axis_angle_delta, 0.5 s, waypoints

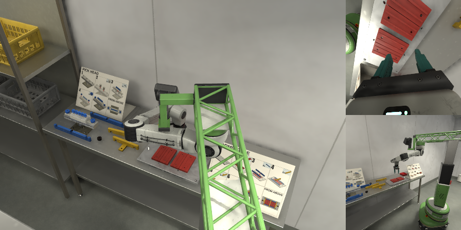R 703 126 146, 0 -1 -100, 98 22 0, 61. Base. Camera -596 148 1475, 76 1 -65, 0 -100 -1

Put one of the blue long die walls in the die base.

position: 3.2 0.0 2.3; rotation: 0.00 0.00 -1.00 35.6
base: 0.0 0.0 0.0
